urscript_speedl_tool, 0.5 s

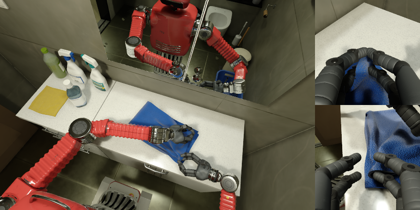R 170 866 157, -80 40 45, 53 11 84, 19, tips 18 -17 147, 18 18 147, -18 17 146, -18 -19 147. L 219 830 291, 80 56 22, 26 0 -96, 0, tips 19 4 147, 18 -6 148, -18 -8 148, -18 7 148. Camera 922, 4 87 49, 100 -5 0

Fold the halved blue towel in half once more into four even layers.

speedl(in_tool([-0.002, -0.002, -0.004, 0.00, 0.00, 0.00]), a=5) # right
rq_move(200) # right
set_thumb([0.000, -0.006, 0.000]) # right
set_index([0.000, 0.005, 0.000]) # right
set_middle([0.000, 0.007, 0.001]) # right
set_ring([0.000, -0.005, -0.001]) # right
speedl(in_tool([0.000, 0.000, 0.000, 0.00, 0.00, 0.00]), a=5) # left
rq_move(255) # left
set_thumb([0.000, 0.000, 0.000]) # left
set_index([0.000, 0.000, 0.000]) # left
set_middle([0.000, 0.000, 0.000]) # left
set_ring([0.000, 0.000, 0.000]) # left
